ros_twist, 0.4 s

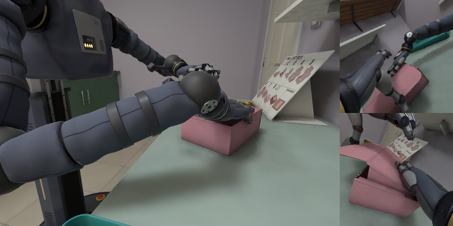R 537 -47 836, 8 44 -90, 54 74 41, 32, tips 54 102 79, 27 143 97, 4 153 102, -18 145 98, -32 103 103. L 454 14 918, 37 -46 -81, -47 65 -59, 96, tips 15 37 106, 21 -130 106, 4 -130 108, -12 -131 104, -30 -124 85. Base. Camera 496 -507 1011, -22 94 -27, 97 24 1

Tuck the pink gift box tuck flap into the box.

right_twist: {linear: {x: -0.001, y: 0.002, z: 0.002}, angular: {x: 0.03, y: 0.07, z: 0.00}}
right_gripper: {position: 0.032}
right_thumb: {thumb_x: 0.000, thumb_y: 0.000, thumb_z: 0.000}
right_index: {index_x: 0.000, index_y: 0.000, index_z: 0.000}
right_middle: {middle_x: 0.000, middle_y: 0.000, middle_z: 0.000}
right_ring: {ring_x: 0.000, ring_y: 0.000, ring_z: 0.000}
right_little: {little_x: 0.000, little_y: 0.000, little_z: 0.000}
left_twist: {linear: {x: 0.001, y: -0.002, z: -0.003}, angular: {x: -0.13, y: -0.25, z: 0.00}}
left_gripper: {position: 0.096}
left_thumb: {thumb_x: 0.000, thumb_y: 0.000, thumb_z: 0.000}
left_index: {index_x: 0.000, index_y: 0.000, index_z: 0.000}
left_middle: {middle_x: 0.000, middle_y: 0.000, middle_z: 0.000}
left_ring: {ring_x: 0.000, ring_y: 0.000, ring_z: 0.000}
left_little: {little_x: 0.000, little_y: 0.000, little_z: 0.000}
cmd_vel: {linear: {x: 0.000, y: 0.000}, angular: {z: 0.000}}
